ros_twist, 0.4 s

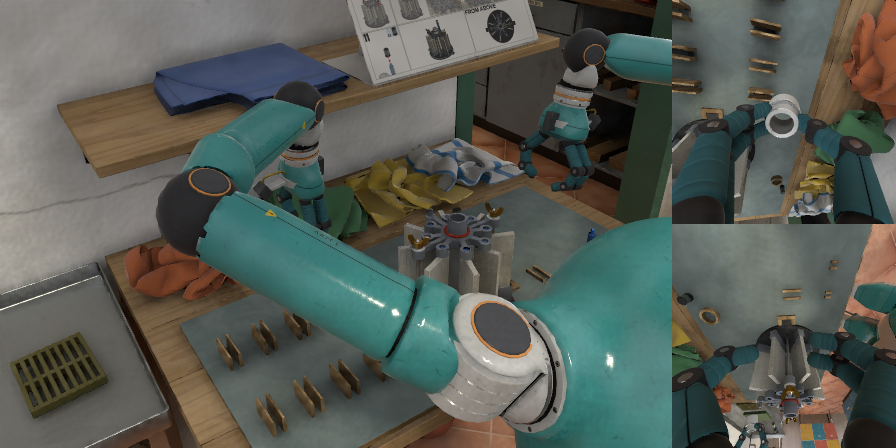R 413 -222 197, 0 25 -97, -100 0 0, 48, tips 0 -34 129, 12 32 130, -12 31 130. L 550 199 190, 15 0 -99, 98 11 15, 25, tips 0 21 145, 12 -21 147, -12 -22 146. Base. Camera -257 574 753, 74 -41 -53, -51 -86 -6

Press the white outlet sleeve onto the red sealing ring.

right_twist: {linear: {x: 0.000, y: 0.000, z: 0.000}, angular: {x: 0.00, y: 0.00, z: 0.00}}
right_gripper: {position: 0.049}
right_thumb: {thumb_x: 0.000, thumb_y: 0.000, thumb_z: 0.000}
right_index: {index_x: 0.000, index_y: 0.000, index_z: 0.000}
right_middle: {middle_x: 0.000, middle_y: 0.000, middle_z: 0.000}
left_twist: {linear: {x: -0.083, y: -0.106, z: 0.112}, angular: {x: 0.01, y: 0.11, z: -0.09}}
left_gripper: {position: 0.011}
left_thumb: {thumb_x: 0.000, thumb_y: 0.000, thumb_z: 0.000}
left_index: {index_x: 0.000, index_y: 0.000, index_z: 0.000}
left_middle: {middle_x: 0.000, middle_y: 0.000, middle_z: 0.000}
cmd_vel: {linear: {x: 0.000, y: 0.000}, angular: {z: 0.000}}
